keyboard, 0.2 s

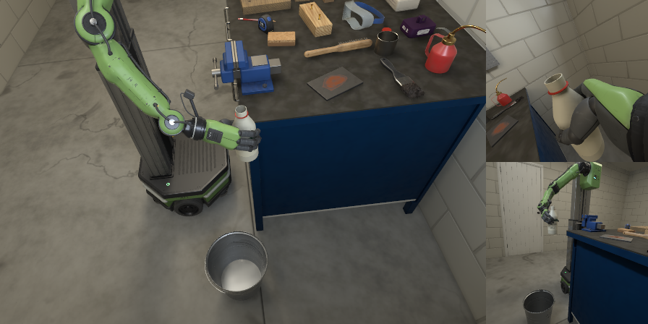R -32 668 651, 64 51 58, 69 -5 -72, 46, tips 14 14 123, 21 72 124, 4 77 125, -12 81 121. Camera 1644, -6 78 62, 100 8 0

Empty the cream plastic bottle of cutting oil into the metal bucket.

> a33 f30 s14 e3 x15
